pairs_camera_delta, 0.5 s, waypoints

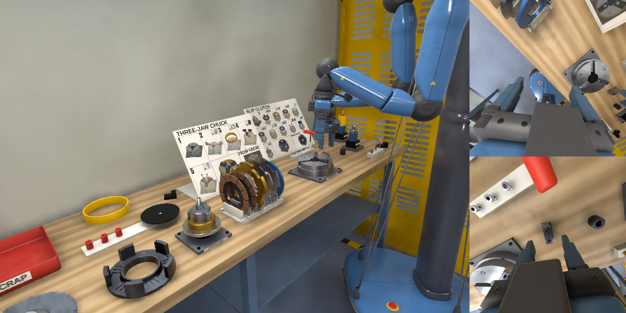R 461 -56 1475, 7 94 33, 91 -19 37, 55. L 303 -89 1071, -4 93 37, 19 -36 91, 94. Base. Camera 533, -7 -94 -33

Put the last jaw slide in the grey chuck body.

R: position x=+3 y=+32 z=+11 rotation rx=+0.0 ry=+0.0 rz=+0.1 grip=-11 | L: position x=+0 y=+0 z=+0 | base forward=+0 left=+0 turn_left=+0.0
